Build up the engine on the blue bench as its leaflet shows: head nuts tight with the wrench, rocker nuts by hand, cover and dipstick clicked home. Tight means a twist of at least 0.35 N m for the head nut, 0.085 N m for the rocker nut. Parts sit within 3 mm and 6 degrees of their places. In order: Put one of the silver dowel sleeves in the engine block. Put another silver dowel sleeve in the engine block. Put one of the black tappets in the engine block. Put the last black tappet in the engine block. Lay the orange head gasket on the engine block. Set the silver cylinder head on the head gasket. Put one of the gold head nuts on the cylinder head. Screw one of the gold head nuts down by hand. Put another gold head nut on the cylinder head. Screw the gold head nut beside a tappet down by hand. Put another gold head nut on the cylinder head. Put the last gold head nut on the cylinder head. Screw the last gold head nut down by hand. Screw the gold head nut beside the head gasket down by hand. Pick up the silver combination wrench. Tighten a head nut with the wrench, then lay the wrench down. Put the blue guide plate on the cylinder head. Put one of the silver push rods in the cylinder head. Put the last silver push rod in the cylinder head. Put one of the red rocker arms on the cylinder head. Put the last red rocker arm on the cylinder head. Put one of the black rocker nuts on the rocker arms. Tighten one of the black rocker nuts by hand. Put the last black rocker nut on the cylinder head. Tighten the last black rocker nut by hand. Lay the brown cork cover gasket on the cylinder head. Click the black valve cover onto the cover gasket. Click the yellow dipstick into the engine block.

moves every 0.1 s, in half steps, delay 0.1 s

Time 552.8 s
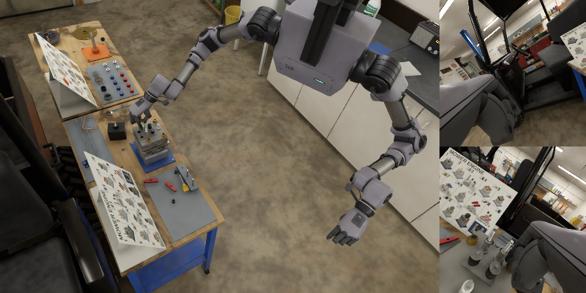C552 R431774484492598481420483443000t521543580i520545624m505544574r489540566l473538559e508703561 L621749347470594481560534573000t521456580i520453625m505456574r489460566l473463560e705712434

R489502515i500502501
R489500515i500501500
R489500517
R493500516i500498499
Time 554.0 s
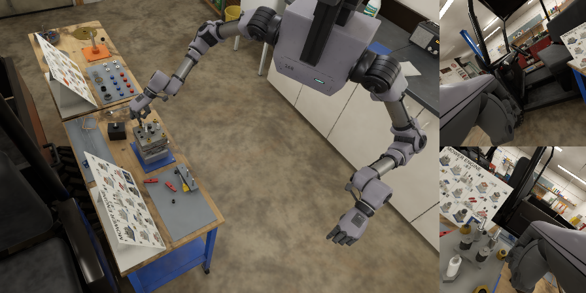C552 R429774491492598482420483443000t521543580i520544623m505544574r489540566l473538559e506697565 L621749348470594481560534573000t521456580i520453625m505456574r489460566l473463560e705712434

R498500509i500501501
hold
Ri500502501
hold
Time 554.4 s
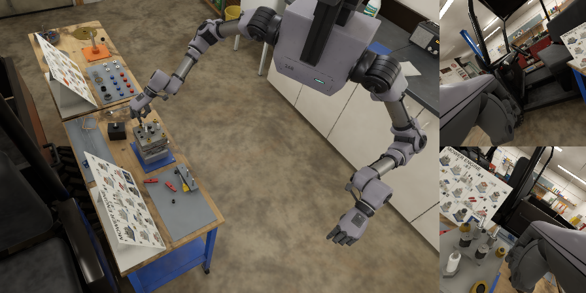C552 R429774492492598482420483443000t521544580i520545624m505544574r489540566l473538559e506696566 L621749348470594481560534573000t521456580i520453625m505456574r489460566l473463560e705712434

Ri500502501
R500498500
R502494498
R503490493
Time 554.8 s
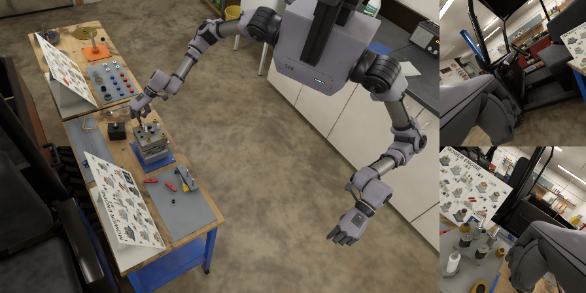C552 R429774492492598482420483443000t521544580i520547624m505544574r489540566l473538559e506696566 L621749348470594481560534573000t521456580i520453625m505456574r489460566l473463560e705712434

R503484487
R504480481
R504482472
R505492468
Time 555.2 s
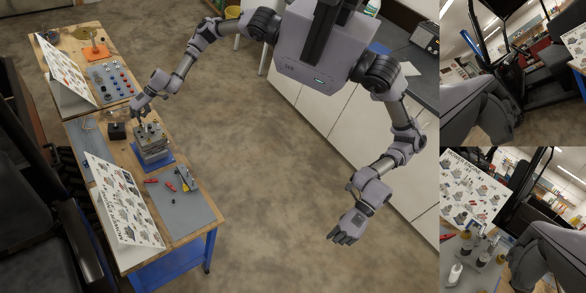C552 R430771489492598482420483443000t521544580i520547624m505544574r489540566l473538559e505694566 L621749348470594481560534573000t521456580i520453625m505456574r489460566l473463560e705712434

R504504471
R501514477
R501518487
R501520496
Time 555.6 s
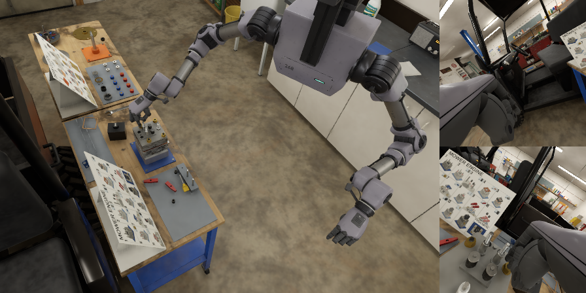C552 R431772484492598482420483443000t521544580i520547624m505544574r489540566l473538559e506700563 L621749348470594481560534573000t521456580i520453625m505456574r489460566l473463560e705712434

R499514506
R496506509
R492502512
R488502513
